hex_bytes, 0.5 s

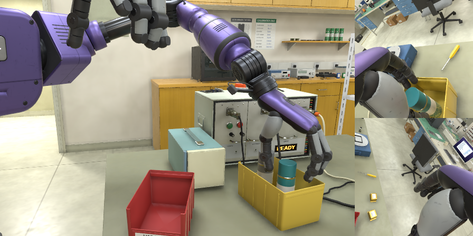R -115 -28 502, 0 100 0, 85 0 -53, 168, tips 26 -18 216, 37 182 218, 7 183 219, -22 184 213, -49 181 180. L 336 346 767, 0 100 0, -85 0 53, 88, tips 27 -25 218, 37 -139 219, 7 -139 219, -22 -140 213, -48 -144 191. Camera 503, 0 24 97, 100 0 0

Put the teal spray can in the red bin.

8008008008008008000008008008008008008008008008008008008008008008008008008088008008007A3800800800800800800800800800800800800800800800
